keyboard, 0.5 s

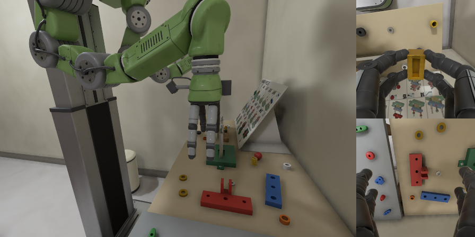R 58 162 366, 0 100 0, 29 0 96, 126, tips 18 -74 147, 18 74 147, -18 74 147, -18 -74 147. L 182 162 994, 1 100 1, 41 -2 91, 20, tips 18 18 146, 18 -17 145, -18 -17 145, -18 18 146. Base. Camera 345, -2 28 96, 100 6 0

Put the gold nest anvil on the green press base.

L> d21 r26 s112 i2 e21 l3 x15
